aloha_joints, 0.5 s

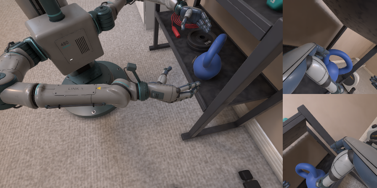R joints 111 19 68 83 103 -7 -85, 620 195 549, -11 98 -15, 99 12 6, 93, tips 15 -11 122, 21 103 119, 4 105 123, -13 106 119, -28 101 99. L joints 91 126 97 119 128 24 -148, 464 468 543, 69 -68 -23, -71 -70 -5, 93, tips 15 10 122, 21 -104 119, 4 -105 123, -13 -106 120, -29 -101 99. Torso joints 172. Camera 774 -95 927, -44 31 -84, 64 77 -5
[1.585, 2.196, 1.689, 2.077, 2.240, 0.419, -2.588, 1.00, 0.015, 0.010, 0.122, 0.021, -0.104, 0.119, 0.004, -0.105, 0.123, -0.013, -0.106, 0.120, -0.029, -0.101, 0.099, 1.930, 0.328, 1.191, 1.442, 1.789, -0.130, -1.486, 1.00, 0.015, -0.011, 0.122, 0.021, 0.103, 0.119, 0.004, 0.105, 0.123, -0.013, 0.106, 0.119, -0.028, 0.101, 0.099, 0.172]

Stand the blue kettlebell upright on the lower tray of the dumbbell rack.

[1.552, 2.342, 1.706, 2.275, 2.240, 0.356, -2.524, 1.00, 0.014, 0.010, 0.122, 0.021, -0.104, 0.119, 0.003, -0.105, 0.123, -0.012, -0.105, 0.120, -0.029, -0.101, 0.098, 1.951, 0.471, 1.179, 1.588, 1.736, -0.137, -1.468, 1.00, 0.015, -0.011, 0.122, 0.021, 0.103, 0.120, 0.004, 0.106, 0.123, -0.013, 0.106, 0.120, -0.028, 0.101, 0.099, 0.173]
